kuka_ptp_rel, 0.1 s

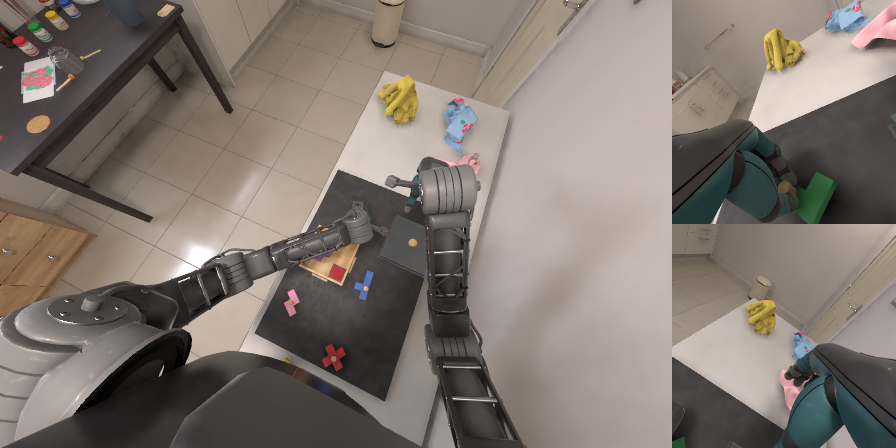R joints 27 2 -31 113 -3 -103 30, 527 -55 310, 0 0 -100, 100 0 0, 96, tips 15 -12 123, 21 106 124, 4 106 125, -13 107 122. L joints 15 11 -47 89 -19 -76 69, 508 66 47, 5 2 -100, -94 -34 -5, 7, tips 15 -35 124, 23 -57 126, 6 -56 125, -10 -42 57. Torso joints 449. Camera 207 21 824, 28 13 -95, 41 -91 0

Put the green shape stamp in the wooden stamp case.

L: PTP_REL {A1 -0.50, A2 1.56, A3 0.04, A4 3.01, A5 1.40, A6 -0.16, A7 -2.18}
L: GRIP(0.0)
